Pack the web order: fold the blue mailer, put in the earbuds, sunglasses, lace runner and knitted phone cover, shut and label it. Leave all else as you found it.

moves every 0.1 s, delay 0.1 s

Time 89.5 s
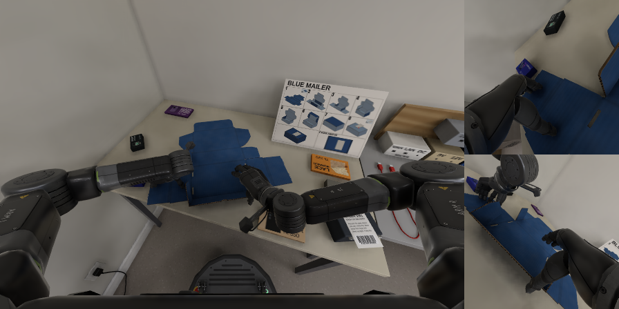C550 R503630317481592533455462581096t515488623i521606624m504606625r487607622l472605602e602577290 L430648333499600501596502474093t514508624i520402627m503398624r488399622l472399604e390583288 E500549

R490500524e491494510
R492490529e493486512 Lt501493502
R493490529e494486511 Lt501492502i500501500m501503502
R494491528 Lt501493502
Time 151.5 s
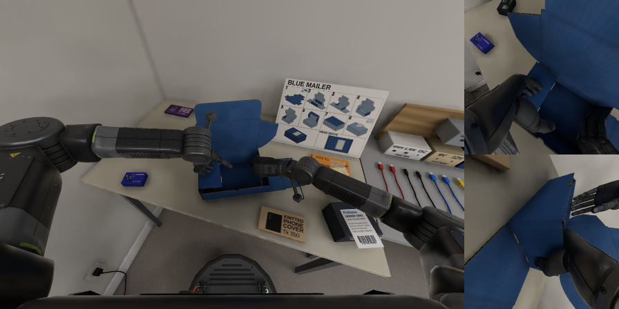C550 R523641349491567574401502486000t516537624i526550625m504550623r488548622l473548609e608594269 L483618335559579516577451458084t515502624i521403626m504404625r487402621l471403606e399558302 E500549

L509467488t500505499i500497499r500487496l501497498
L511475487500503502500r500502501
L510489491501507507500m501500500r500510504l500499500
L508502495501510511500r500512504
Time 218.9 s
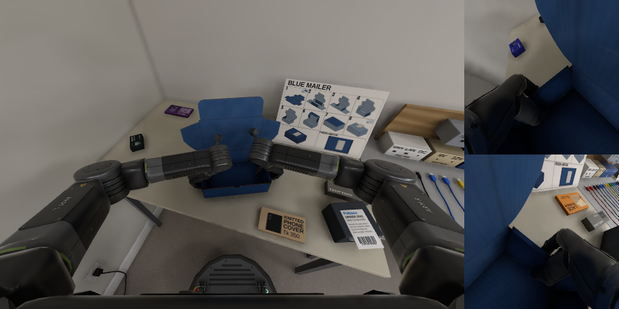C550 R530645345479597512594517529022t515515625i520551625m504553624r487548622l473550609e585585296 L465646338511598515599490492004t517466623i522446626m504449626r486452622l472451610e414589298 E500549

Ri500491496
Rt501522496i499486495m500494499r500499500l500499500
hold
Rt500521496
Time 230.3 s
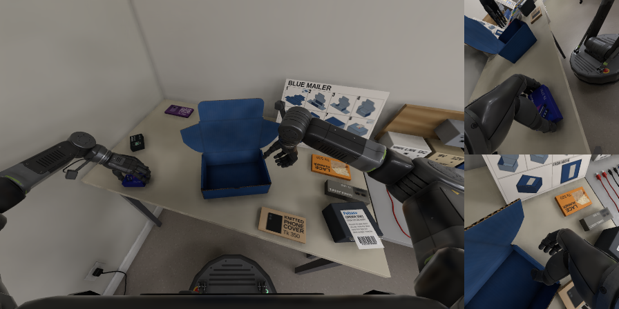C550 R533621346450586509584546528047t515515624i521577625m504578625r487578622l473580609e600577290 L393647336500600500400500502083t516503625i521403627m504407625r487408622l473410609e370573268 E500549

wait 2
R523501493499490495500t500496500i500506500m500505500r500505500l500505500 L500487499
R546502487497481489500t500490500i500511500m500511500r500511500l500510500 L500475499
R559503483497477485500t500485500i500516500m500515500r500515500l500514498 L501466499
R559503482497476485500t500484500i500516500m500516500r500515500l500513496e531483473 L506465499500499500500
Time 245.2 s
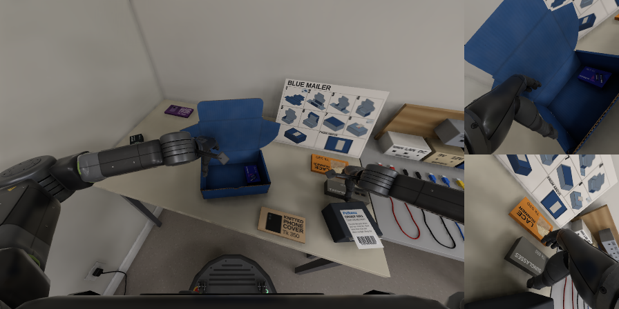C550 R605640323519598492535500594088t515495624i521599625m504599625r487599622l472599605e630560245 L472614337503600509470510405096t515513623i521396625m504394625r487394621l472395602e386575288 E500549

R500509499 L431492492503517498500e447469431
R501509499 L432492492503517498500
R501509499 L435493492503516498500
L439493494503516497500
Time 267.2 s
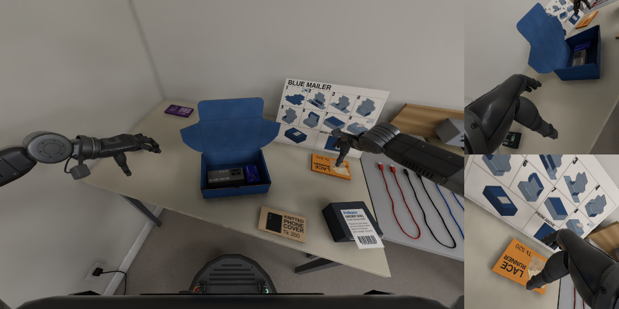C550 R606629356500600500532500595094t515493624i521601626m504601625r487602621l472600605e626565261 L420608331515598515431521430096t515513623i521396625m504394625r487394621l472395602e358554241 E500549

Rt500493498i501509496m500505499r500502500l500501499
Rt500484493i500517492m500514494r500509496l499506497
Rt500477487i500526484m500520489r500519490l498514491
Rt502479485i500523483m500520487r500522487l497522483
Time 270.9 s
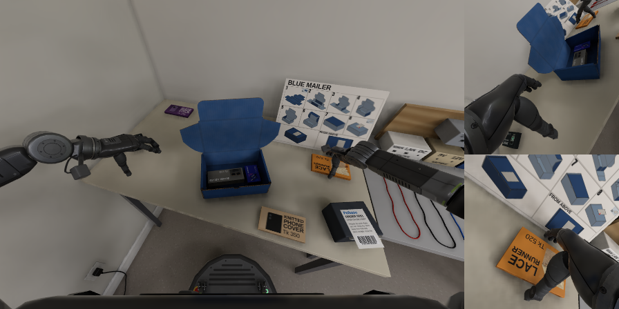C550 R606648356500600500534500594096t515478617i521616618m504616620r487617616l472614595e623571264 L420608331515598515431521430096t515513623i521396625m504394625r487394621l472395602e358554241 E500549

Rt500499500m500500499
Rt500502501i500497502m500496502r500496502l500498503
Rt500504503i500495503m500495503r500494503l500496504
Ri500495503r500494503
Rt500503502i500495503m500495503r500495503l500495503
Ri500496503m500495503r500496503l500495503
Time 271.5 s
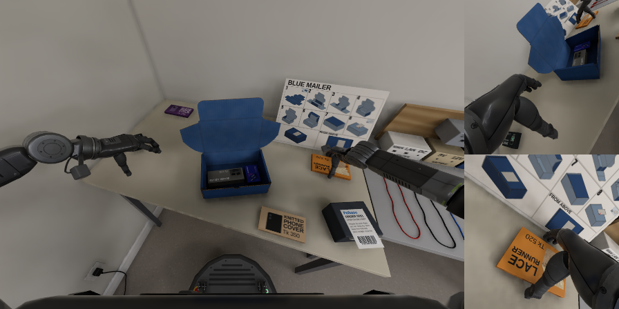C550 R606648356500600500534500594096t515481619i521612621m504612622r487612618l472611598e623571264 L420608331515598515431521430096t515513623i521396625m504394625r487394621l472395602e358554241 E500549

Rt500504503i500495503m500495503r500496502l500494504
Rt500504502i500494502m500495501r500495501
Rt500505502i500494502m500494500r500495501
Rt500508503i500495501r500495500l500497502
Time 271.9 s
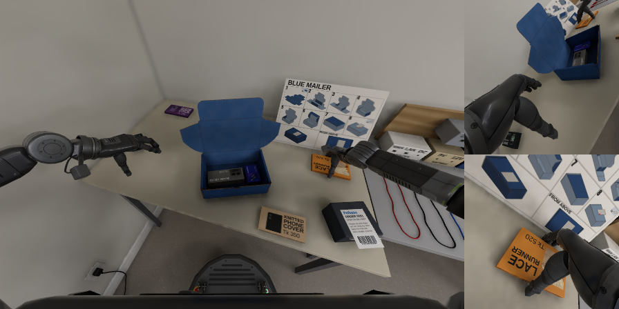C550 R606648356500600500534500594096t515484622i521605624m504607625r488607621l472604602e623571264 L420608331515598515431521430096t515513623i521396625m504394625r487394621l472395602e358554241 E500549

Rt500502501i500502499m500494500r500494500
Rm500494500r500495500l500497502
Rm500494500r500494500l500496502
Rt500506502i500501500m500499500r500497500l500496502
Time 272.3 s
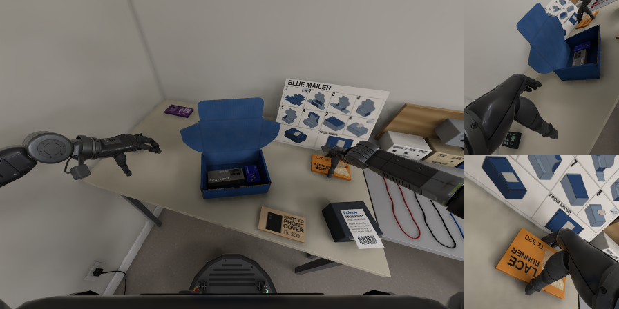C550 R606648356500600500534500594096t515485622i521602625m504600625r488600621l472601604e623571264 L420608331515598515431521430096t515513623i521396625m504394625r487394621l472395602e358554241 E500549

Rt500514504i500497501m500499501r500499500
Rt500521505i500494502m500497501r500498501
Rt500521505i500493502m500495501r500497501
hold
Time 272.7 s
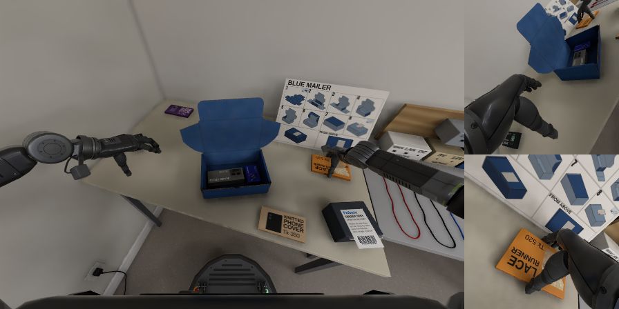C550 R606648356500600500534500594096t515488623i521601626m504600625r487600621l472597606e623571264 L420608331515598515431521430096t515513623i521396625m504394625r487394621l472395602e358554242 E500549

Ri500492502
Rm500494500
R500501500t499519504i500493502
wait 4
R500489500
R500476500
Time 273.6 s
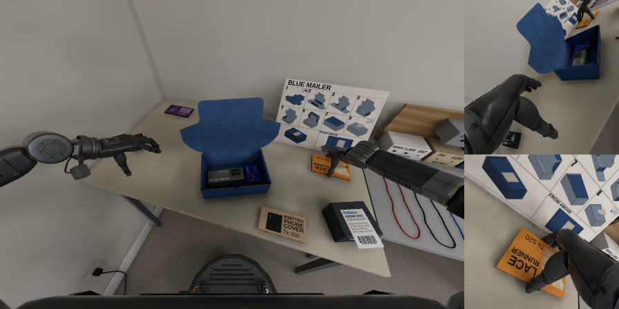C550 R605648356500600500534500594096t515488623i521601626m504599625r487600621l472597606e623571264 L420608331515598515431521430096t515513623i521396625m504394625r487394621l472395602e358554242 E500549

R501467501
R496469499
R474473496500497500500
R449478492500494500500
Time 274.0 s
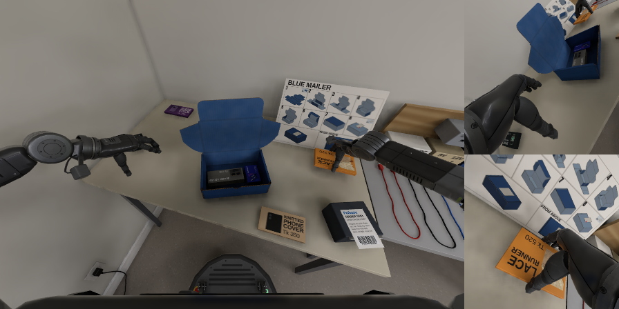C550 R604636356500600500534500594096t515488623i521601626m504599625r487600621l472597606e625567262 L420608331515598515431521430096t515513623i521396625m504394625r487394621l472395602e358554241 E500549

R435480490500492500500
R433480489500492500500e492500517
R433480489499492500500
R435482489499492500500
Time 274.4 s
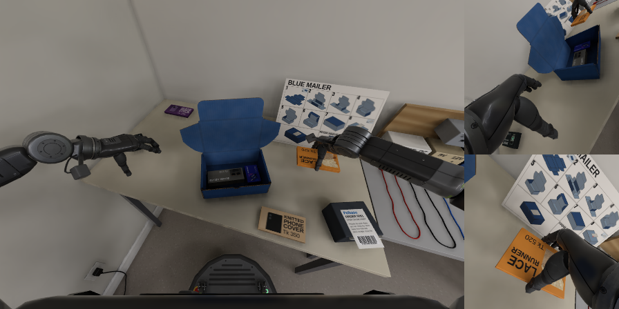C550 R579628352500600501523499597096t515488623i521601626m504599625r487600621l472597606e623567266 L420608331515598515431521430096t515513623i521396625m504394625r487394621l472395602e358554241 E500549

R434484489499492500500t498518504i500492502
R433486489500492500500
R432489489500492501500e472508534
R432491489500492501500e468507535
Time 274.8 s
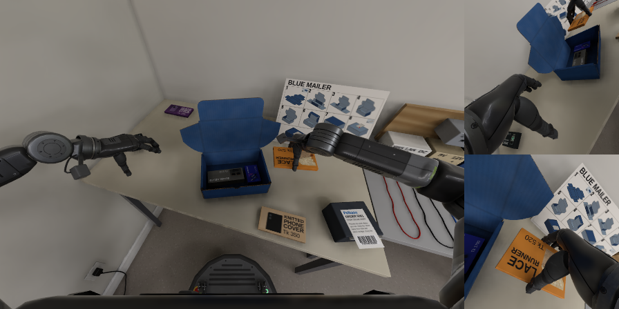C550 R551622347500600500512500599096t514487623i521601626m504599625r487600621l472597606e616570277 L420608331515598515431521430096t515513623i521396625m504394625r487394621l472395602e358554241 E500549

R433494489500492500500e464508535
R432497489500491500500e458510535
R433499489499491500500e455510533
R433499489500492500500e451509530
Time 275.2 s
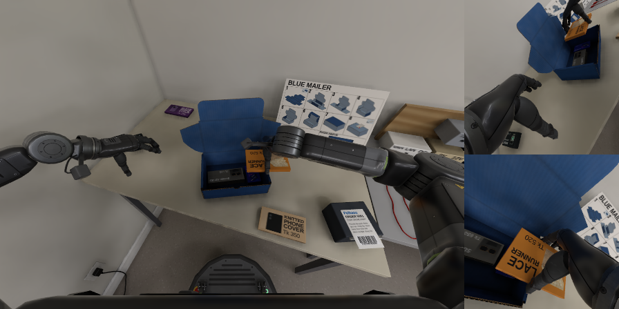C550 R523620343500600500500500600096t514487623i521601626m504599625r487600621l472597606e601574291 L420608331515598515431521430096t515513623i521396625m504394625r487394621l472395602e358554241 E500549

R433498488500492501500e448508527
R437501489500492501500t500518504r501496501e449507522
R460516494e466511511
R485530500
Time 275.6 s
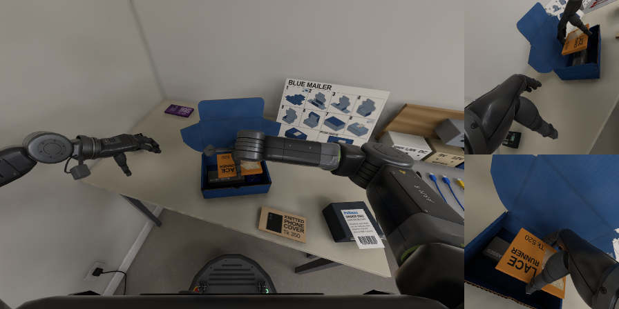C550 R497621339500600500489500599096t514488623i521601626m504599625r488600622l472597606e581577302 L420608331515598515431521430096t515513623i521396625m504394625r487394621l472395602e359554241 E500549

R501538502
R503534503
R501528501i499493502r500497500
R500520500
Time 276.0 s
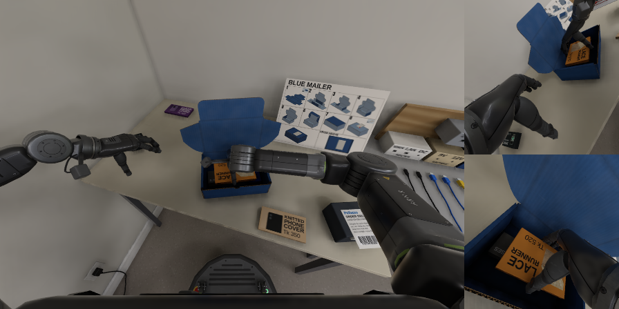C550 R495635340500600499489501599096t514488623i521601626m504599625r488600622l472597606e577584301 L420608331515598515431521430096t515513623i521396625m504394625r487394621l472395602e358554241 E500549

R500510499
hold
hold
hold
hold
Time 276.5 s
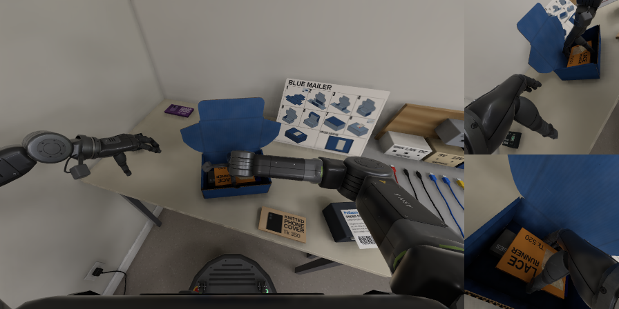C550 R495639340499600500489500599096t514488623i520601626m504599625r487600621l472597606e577586300 L420608331515598515431521430096t515513623i521396625m504394625r487394621l472395602e358554241 E500549

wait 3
R501500499t500508502i500496501m500497500r500498500
Rt500499500i500501500m500499500r500499500
Rm500501500r500501500l500501500
Rt500499499i500502499m500502500r500502500l500502499
Rt500498499i500503499m500503500r500503500l500502499
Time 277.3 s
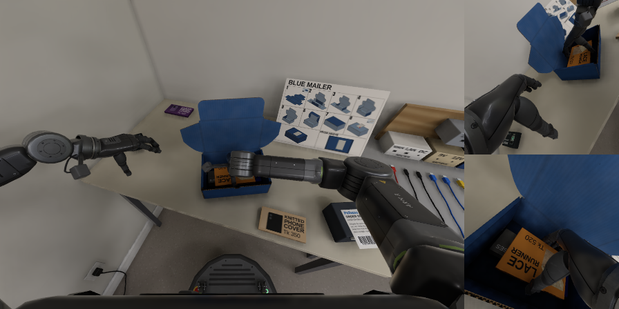C550 R495639340500600500489500599096t515485622i520601626m504600625r487600621l472598606e577587300 L420608331515598515431521430096t515513623i521396625m504394625r487394621l472395602e359554241 E500549

Rt500497498i500504498m500503500r500504500l500503498
Rt500495497i500508496m500510498r500510498l499511494
Rt500498498i501510495m500509497r500509497
Rt500501500i501510494r500506498l499509494
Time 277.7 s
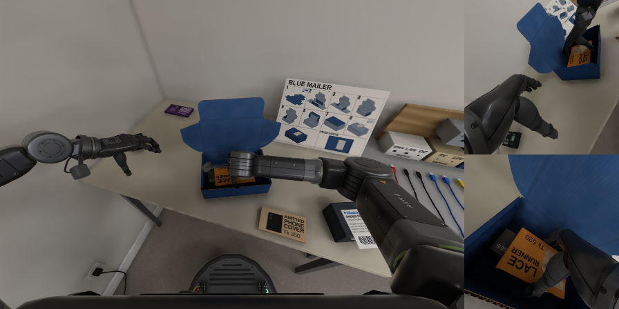C550 R495639340500600500489500599096t515481620i520604625m504607624r487608620l472603603e577587300 L420608331515598515431521430096t515513623i521396625m504394625r487394621l472395602e358554241 E500549

R501499500i501506496m500502499l500503498
R501495500t501501501i500501499l500502498
R501488500
R501479499e500488505
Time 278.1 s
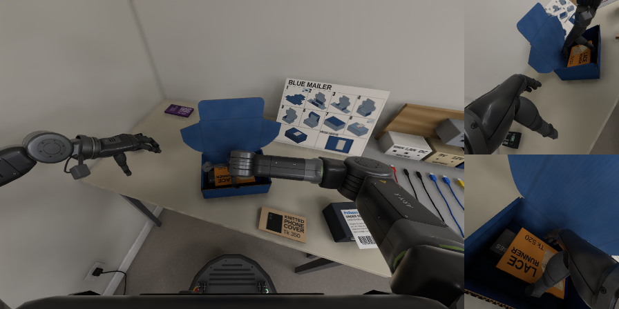C550 R495638340500600500489500599096t515483620i521611621m504611622r487612619l472606601e577586300 L420608331515598515431521430096t515513623i521396625m504394625r487394621l472395602e358554241 E500549

R501471498l500502499e501484507
R501464497t499500500e501482507
R502460496e501482507
R502466496l499502498
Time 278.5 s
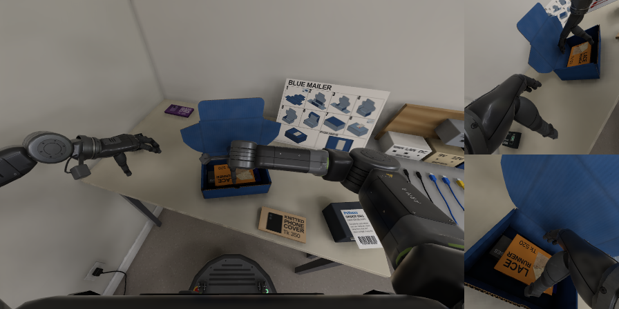C550 R495627339499600500489500599096t515483620i521611622m504611623r487612619l472607600e577581302 L420608331515598515431521430096t515513623i521396625m504394625r487394621l472395602e359555241 E500549

R501483497
R501495499l499502498
Rl500502499
R501499500
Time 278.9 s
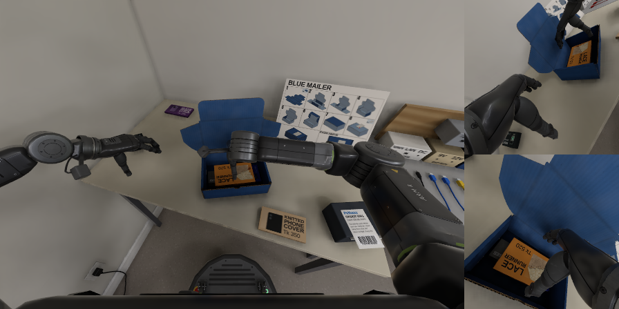C550 R496620339500600500489500599096t515483620i521611622m504611623r487612619l472607601e578577303 L420608331515598515431521430096t515513623i521396625m504394625r487394621l472395602e359555241 E500549

hold
hold
R501499499
R502499499
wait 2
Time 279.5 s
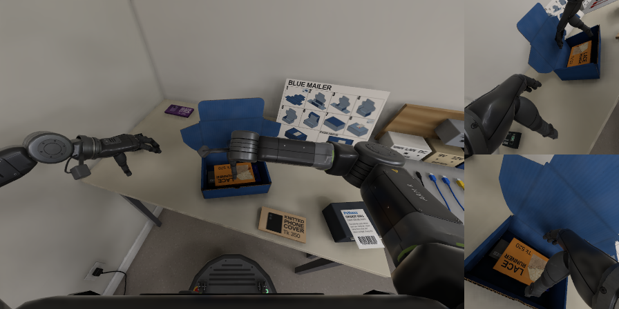C550 R496620339500600500489500599096t515483620i521611622m504611623r487612619l472609599e578577303 L420608331515598515431521430096t515513623i521396625m504394625r487394621l472395602e359554241 E500549

hold
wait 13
R510498490500485500500t500502501i500498501m500498501r500498501l500498501
R519496481500469500500t500505501i500497501m500499500
R525495476501461500500t500502501i500498501m500498501
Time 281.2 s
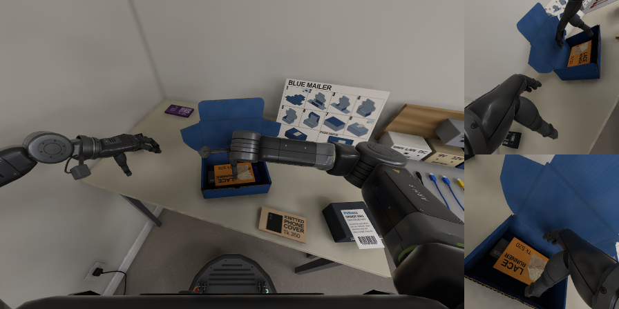C550 R497620337500600500483500598096t515483621i521610622m504611623r487611619l472608600e581577302 L420608331515598515431521430096t515513623i521396625m504394625r487394621l472395602e359554241 E500549

R524496476500461500500t500504501i500497501m500499500e548484477
R523497476500461500500t500509503i500495502m500498501e543481477
R523497476500460500500t500499500i500501500m500500501
R523498476499460500500
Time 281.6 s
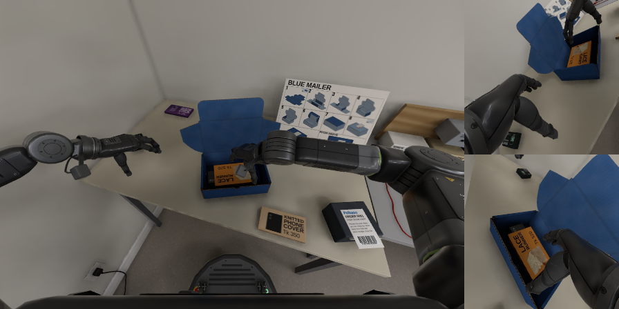C550 R506619328501600500434500575096t515489623i521606624m504609623r487610620l472607600e599571293 L420608331515598515431521430096t515513623i521396625m504394625r487394621l472395602e358554241 E500549

R524499477499461501500t500494498
R524500477500461501500
R524501477500461501500
R523503477499461500500
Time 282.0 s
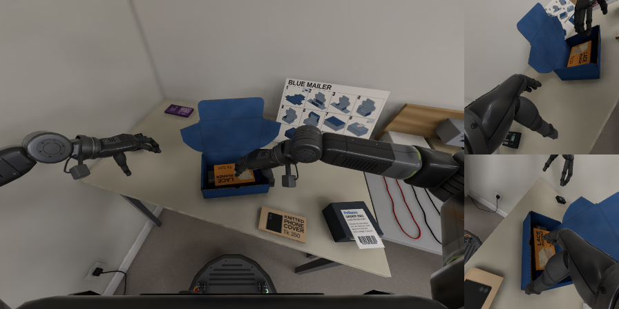C550 R515618319501600500404500529096t515486622i521609623m504609624r487610620l472607600e611565285 L420608331515598515431521430096t515513623i521396625m504394625r487394621l472395602e358554241 E500549

R523504477499460500500
R523506477499460500500
R524507477499460500500
R524509476499460500500e499502501
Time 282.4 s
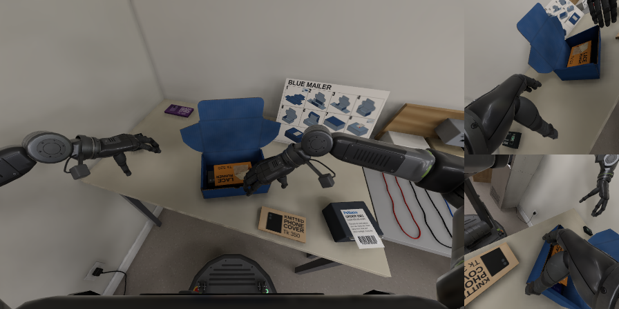C550 R524620309500600501403500475096t515485621i521609623m504609624r487610620l472607600e614566281 L420608331515598515431521430096t515513623i521396625m504394625r487394621l472395602e358554241 E500549

R523510476499461500500e497501503
R523511477500461500500
R523511476500460500500
R524512476499460499500
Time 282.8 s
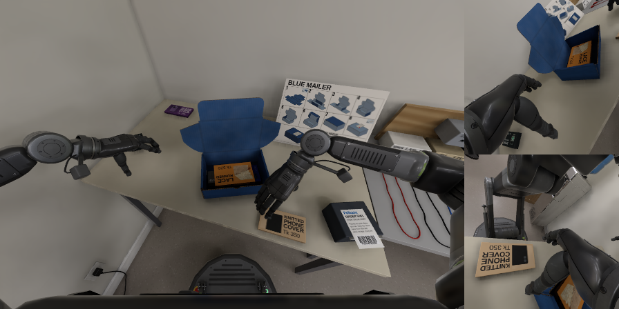C550 R533625300500600501430500428096t515485621i521609623m504609624r487610620l472607600e613567281 L420608331515598515431521430096t515513623i521396625m504394625r487394621l472395602e358554241 E500549

R522511478499463499500
R514507486499476500500
R506502494
R502500499500498499500
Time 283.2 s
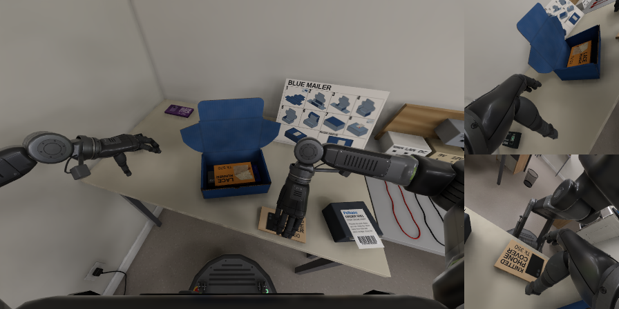C550 R541629292499600500471500404096t515485621i521609623m504609624r487610620l472607600e612569282 L420608331515598515431521430096t515513623i521396625m504394625r487394621l472395602e358554241 E500549

R501499500
hold
hold
hold
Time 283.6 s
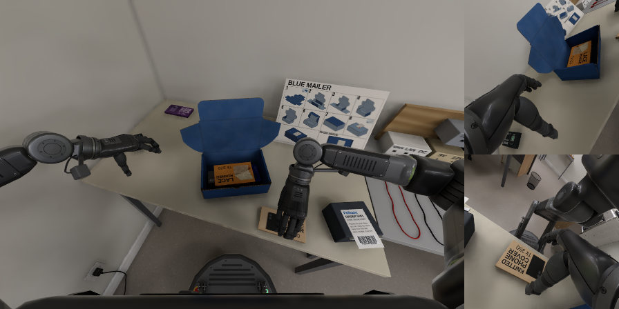C550 R542629292500600500472500404096t515485621i521609623m504609624r487610620l472607600e611569283 L420608331515598515431521430096t515513623i521396625m504394625r487394621l472395602e358554241 E500549

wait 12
R501513499e499502501
R501526499
R500532500
R500529500500499501500
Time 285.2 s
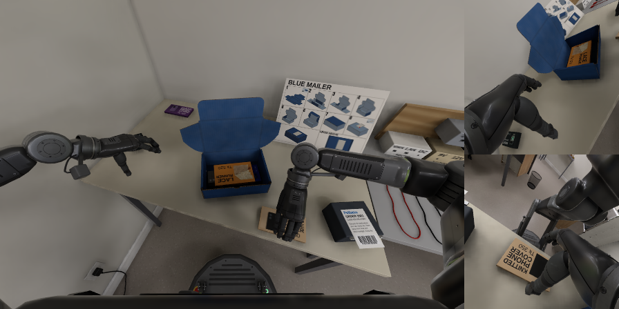C550 R542635292501600500472500404096t515485621i521609623m504609624r487610620l472607600e611570283 L420608331515598515431521430096t515513623i521396625m504394625r487394621l472395602e358554241 E500549

R501523499
R501517499
R500514500
R500513500
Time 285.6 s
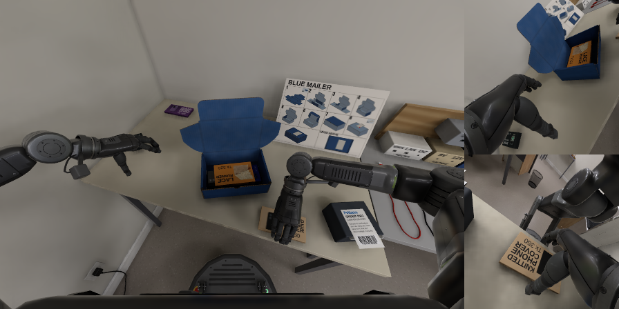C550 R542644292500600500473500404096t515485621i521609623m504609624r487610620l472607600e609575283 L420608331515598515431521430096t515513623i521396625m504394625r487394621l472395602e358554241 E500549

R501508500
hold
hold
hold
hold
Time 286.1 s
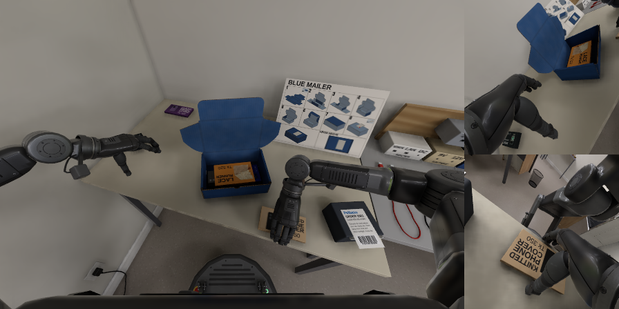C550 R542647292500600500473500404096t515485621i521609623m504609624r487610620l472607600e609576283 L420608331515598515431521430096t515513623i521396625m504394625r487394621l472395602e358554241 E500549

Ri500499500m500498500
Rt500504502i500494502m500494501r500495502l500497503
Ri500495502
hold
Rt500503501i500498501m500494500r500495500l500496502
Ri500493501l500496502
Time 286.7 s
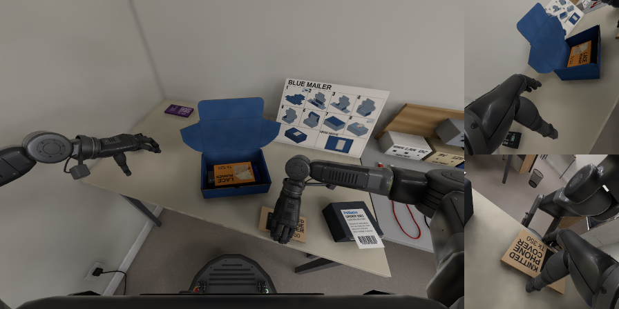C550 R542647292500600500473500404096t515489623i521604625m504604625r487605622l473602604e609576283 L420608331515598515431521430096t515513623i521396625m504394625r487394621l472395602e358554241 E500549

Ri500494500m500495500r500496500l499495502
Rt500504501i500496500m500494501r500495500l499495502
Rt500507500i500497499m500494500r500495500l499495502
Ri500495500m500495500r500495500l500494501
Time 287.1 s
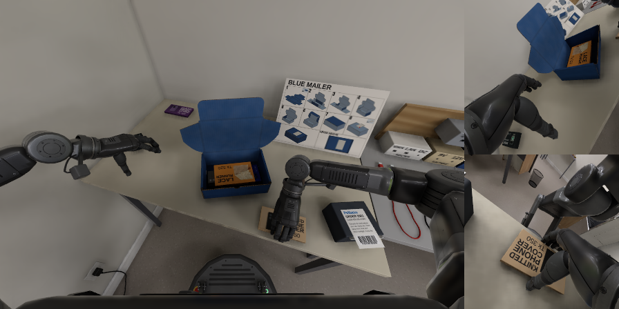C550 R542647292500600500473500404089t515493624i521597625m504596626r487598622l473592608e609576283 L420608331515598515431521430096t515513623i521396625m504394625r487394621l472395602e358554241 E500549

Rt500505500m500495500r500495500l500496500
Rt500502500i500499500m500499500r500495500
Rt500509502i500496501m500499500r500494500l499505499
Rt500517502i500493501m500497500
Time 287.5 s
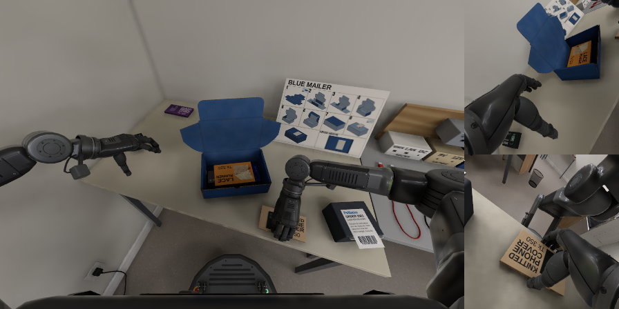C550 R542647292500600500473500404083t515496624i521594625m504593625r487593622l474583611e609576283 L420608331515598515431521430096t515513623i521396625m504394625r487394621l472395602e358554241 E500549

Rt500521502i500490501m500495500r500498500
hold
Rt499519501r500497500
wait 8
R500485500
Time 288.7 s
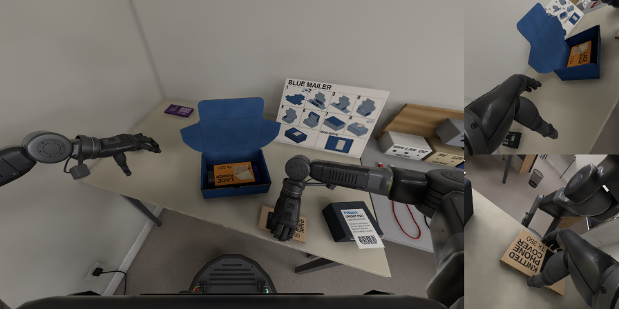C550 R542647292500600500473500404080t516498625i521593626m504593625r487593621l473588609e609576283 L420608331515598515431521430096t515513623i521396625m504394625r487394621l472395602e358554241 E500549

R500470500
R501462500
R500462501500502500500e505482501
R491459510500514500500e504481502
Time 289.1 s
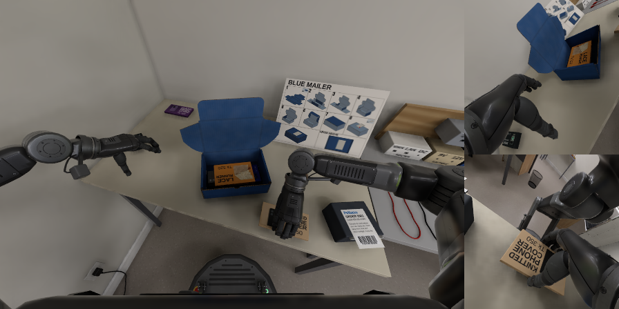C550 R542638292500600500473500404080t516498625i521593626m504593625r487593621l473588609e610573283 L420608331515598515431521430096t515513623i521396625m504394625r487394621l472395602e358554241 E500549

R482459518500526500500e503483502
R478471523500535500500e503490500
R479486523499538500500e504496497
R479495522500540500500e505498495
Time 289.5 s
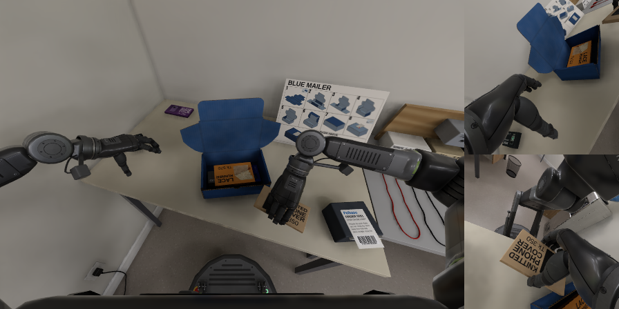C550 R535623298500600500445500416080t515498625i521593626m504593625r487593621l473588609e612567283 L420608331515598515431521430096t515513623i521396625m504394625r487394621l472395602e358554241 E500549

R479497522500540500500
R479498521501539501500
R479499521501539501500
R479499522501539501500t498518501r501496500
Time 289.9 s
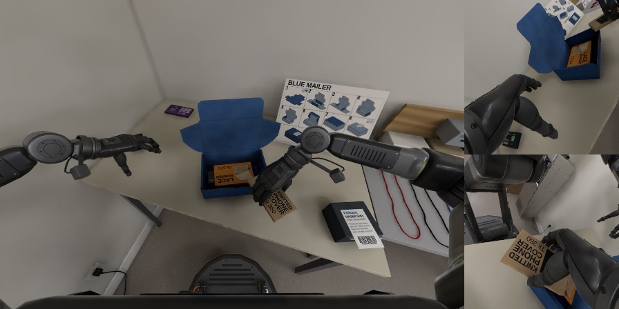C550 R527622307501600500409500459080t515498625i521593626m504593625r487593621l473588609e613566282 L420608331515598515431521430096t515513623i521396625m504394625r487394621l472395602e358554241 E500549

R479498522500539501500
R479498522501539500500
R478498521501539500500e490498512
R478498522501539500500
